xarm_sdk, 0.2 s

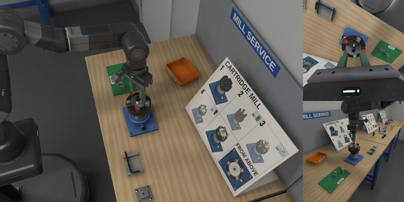R 620 -71 190, -1 -1 -100, -47 88 0, 36. Camera 462 -712 1025, 19 56 -80, 95 -32 0
arm.set_servo_cartesian([620.3, -70.7, 190.5, 180.0, -0.7, -151.7])
arm.set_gripper_position(281)

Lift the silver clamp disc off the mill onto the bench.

arm.set_servo_cartesian([620.3, -70.5, 183.8, 179.6, -0.4, -152.2])
